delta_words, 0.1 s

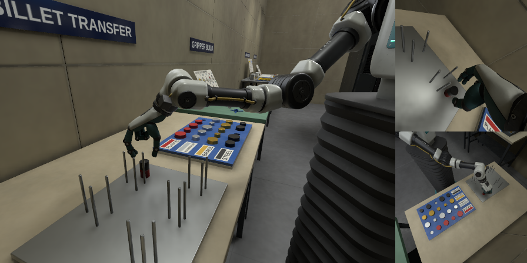R -150 259 526, 0 100 0, -100 0 5, 44, tips 15 17 124, 24 76 126, 6 77 125, -10 40 66, -21 39 60. Base. Camera 339, 1 34 94, 100 -3 0

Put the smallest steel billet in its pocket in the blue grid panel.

R left 2 down 8 near 2 tipaway 0 close 1t500500500i500500500m500500500r500500499l500500499 B500500500
